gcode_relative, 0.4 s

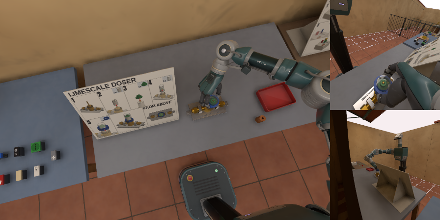R 515 -15 120, -38 -17 -91, -40 91 0, 49, tips 14 15 124, 23 79 126, 6 79 125, -10 42 56, -22 41 51. Base. Camera 329 243 832, 27 -6 -96, -25 -97 -1

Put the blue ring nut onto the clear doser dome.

G91 G1 X0.6 Y0.0 Z-17.1 A0.0 B0.0 C0.0 S34.6
